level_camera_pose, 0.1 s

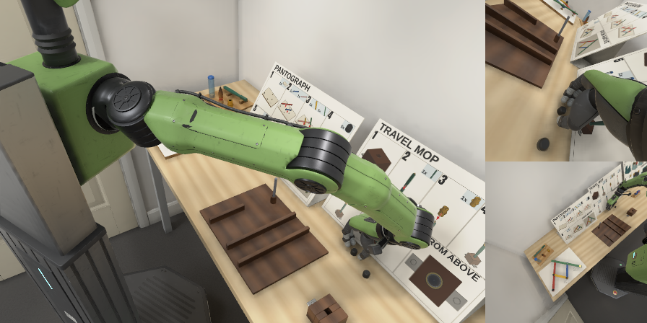R 290 735 535, 0 100 0, -36 0 93, 29, tips 15 25 124, 23 69 125, 6 69 125, -10 40 66. Base. Camera 755, 0 64 77, 100 0 0
R573684384500600500464500593029t500500500i500500500m500500500r500500500 B500500500

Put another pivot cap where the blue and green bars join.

R573684384500600500464500593028
